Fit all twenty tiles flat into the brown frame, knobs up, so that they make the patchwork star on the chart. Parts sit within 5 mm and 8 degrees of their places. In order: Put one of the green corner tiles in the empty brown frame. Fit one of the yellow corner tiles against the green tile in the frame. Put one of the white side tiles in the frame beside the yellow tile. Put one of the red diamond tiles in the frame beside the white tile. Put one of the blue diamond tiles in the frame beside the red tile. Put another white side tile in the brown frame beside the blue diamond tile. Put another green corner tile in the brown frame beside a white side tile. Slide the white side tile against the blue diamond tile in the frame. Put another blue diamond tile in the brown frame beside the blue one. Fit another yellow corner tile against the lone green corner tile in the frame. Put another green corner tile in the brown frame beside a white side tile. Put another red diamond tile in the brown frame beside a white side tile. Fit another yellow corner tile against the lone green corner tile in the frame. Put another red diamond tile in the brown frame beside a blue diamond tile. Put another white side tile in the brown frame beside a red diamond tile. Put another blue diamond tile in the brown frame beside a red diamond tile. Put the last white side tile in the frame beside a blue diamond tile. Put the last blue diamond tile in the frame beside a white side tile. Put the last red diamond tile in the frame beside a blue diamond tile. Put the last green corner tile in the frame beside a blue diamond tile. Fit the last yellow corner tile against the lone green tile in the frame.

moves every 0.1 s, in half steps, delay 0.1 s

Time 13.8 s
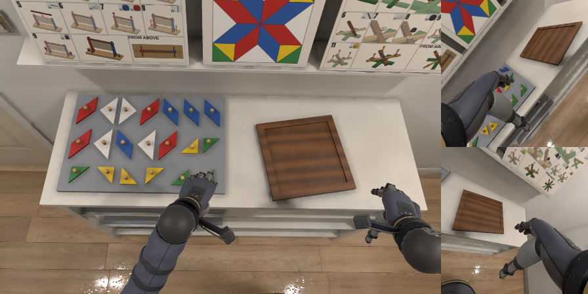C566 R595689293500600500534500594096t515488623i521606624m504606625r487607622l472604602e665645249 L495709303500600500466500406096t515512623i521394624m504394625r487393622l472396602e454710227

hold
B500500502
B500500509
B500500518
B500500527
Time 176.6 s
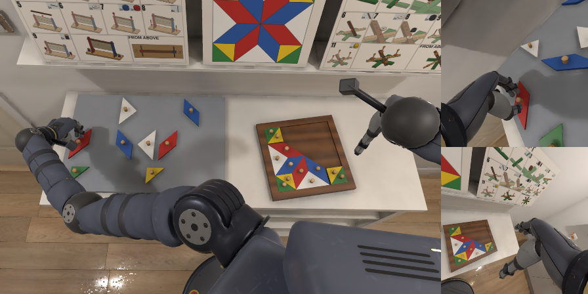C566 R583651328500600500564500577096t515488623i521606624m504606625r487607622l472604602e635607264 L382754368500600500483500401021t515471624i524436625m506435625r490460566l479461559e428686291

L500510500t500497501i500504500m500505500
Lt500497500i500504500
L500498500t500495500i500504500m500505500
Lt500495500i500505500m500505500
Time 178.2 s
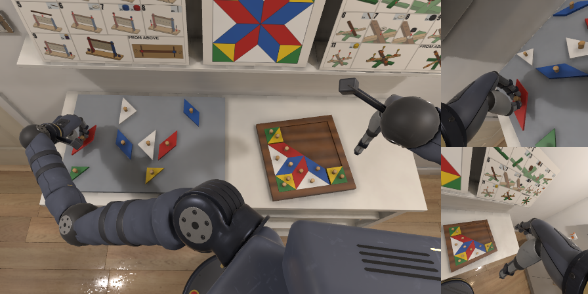C566 R583651328500600500564500577096t515488623i521606624m504606625r487607622l472604602e635607264 L391749368500600500477500403007t515465625i524443625m506444626r490460563l479461557e428686282

L599500498500520500500
L605500495500522500500
L609500494500522500500
L611498493500520497500
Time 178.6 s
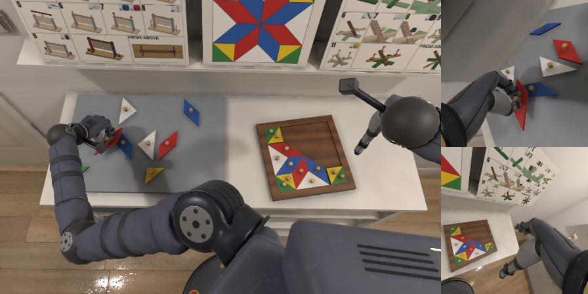C566 R583651328500600500564500577096t515488623i521606624m504606625r487607622l472604602e635607264 L413749367499600500463500407007t515465625i524443625m506444626r490460563l479461557e429688274

L611496493500520497500
L609498497499522498500
L608498498500522500500
L605498495502520499500e501502502
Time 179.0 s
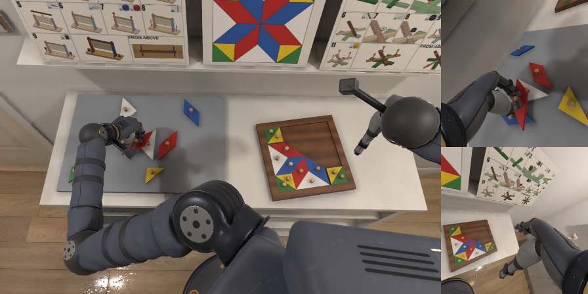C566 R583651328500600500564500577096t515488623i521606624m504606625r487607622l472604602e635607264 L437748366499600500448499414007t515465625i524443625m506444626r490460563l479461557e431690269

L606498490500520497500
L608498490499522498500
L614498493500522500500
L614502496500520500500
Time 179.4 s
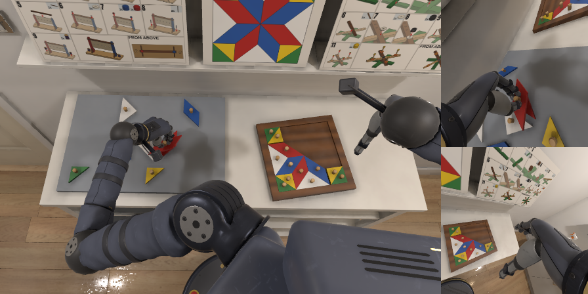C566 R583651328500600500564500577096t515488623i521606624m504606625r487607622l472604602e635607264 L461748364500600500435500424007t515465625i524443625m506444626r490460563l479461557e432691270

L611504499500520497500
L608502498500520497500
L606498497500522500500
L609500497500522500500
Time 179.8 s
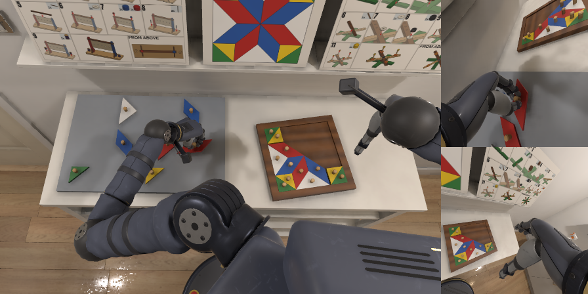C566 R583651328500600500564500577096t515488623i521606624m504606625r487607622l472604602e635607264 L486749364500600500424500435007t515465625i524443625m506444626r490460563l479461557e434695278

L612502497500520500500
L611500496500520500500e536532556
L607500494500520497500
L605498493500522497500
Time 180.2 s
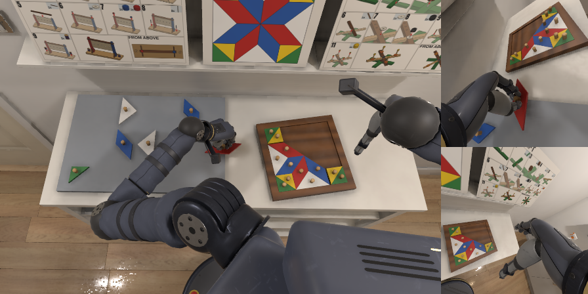C566 R583651328500600500564500577096t515488623i521606624m504606625r487607622l472604602e635607264 L511749363499600500414499448007t515465625i524443625m506444626r490460563l479461557e440701291

L604496491500522500500
L604496491500520500500
L605498493500520497500e568532550
L607500494500520497500e576532547
